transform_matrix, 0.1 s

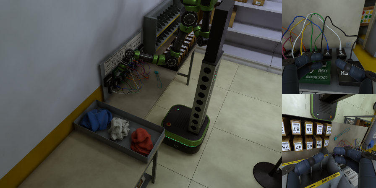R 298 -322 367, 10 46 -88, -24 87 43, 22, tips 0 -20 130, 12 18 131, -12 19 130. L 523 457 245, 21 -10 -97, 17 98 -7, 27, tips 0 23 129, 12 -22 131, -12 -22 131. Base. Camera -400 1796 1490, 36 -65 -67, -87 -48 1
right matrix: -0.965 -0.242 0.105 0.298 -0.169 0.872 0.460 -0.322 -0.203 0.426 -0.882 0.367; gripper: 0.022; thumb: 0.000 -0.020 0.130; index: 0.012 0.018 0.131; middle: -0.012 0.019 0.130
left matrix: -0.964 0.168 0.206 0.523 0.149 0.983 -0.105 0.457 -0.220 -0.070 -0.973 0.245; gripper: 0.027; thumb: 0.000 0.023 0.129; index: 0.012 -0.022 0.131; middle: -0.012 -0.022 0.131
base: 0.000 0.000 0.000

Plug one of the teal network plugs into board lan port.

right matrix: -0.964 -0.242 0.106 0.299 -0.168 0.872 0.460 -0.322 -0.203 0.426 -0.882 0.367; index: 0.012 0.019 0.131; middle: -0.012 0.019 0.131
left matrix: -0.945 0.243 0.218 0.502 0.221 0.968 -0.119 0.377 -0.240 -0.064 -0.969 0.247; gripper: 0.028; index: 0.012 -0.022 0.130
